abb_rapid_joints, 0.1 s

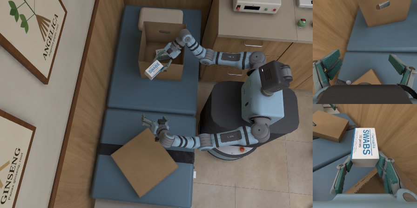R joints 67 11 80 42 -102 139, 607 -161 892, 60 51 -62, 76 -60 24, 59. L joints 66 12 60 53 -97 -78, 612 148 824, 40 -68 -62, -90 -17 -40, 120. Torso joints 70. Camera 523 546 2211, 5 -33 -94, -99 -10 -2
T_ROB_R: MoveAbsJ [67.0,10.6,79.7,41.6,-102.1,139.5], vmax, fine, tool0;
T_ROB_R: g_MoveTo 59.2;
T_ROB_L: MoveAbsJ [66.0,12.1,60.3,52.8,-96.7,-78.4], vmax, fine, tool0;
T_ROB_L: g_MoveTo 120.0;
Set_torso [69.7];

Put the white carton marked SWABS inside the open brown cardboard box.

T_ROB_R: MoveAbsJ [72.3,15.0,71.1,40.2,-102.4,142.9], vmax, fine, tool0;
T_ROB_R: g_MoveTo 56.3;
T_ROB_L: MoveAbsJ [61.9,14.6,63.6,51.6,-91.8,-72.1], vmax, fine, tool0;
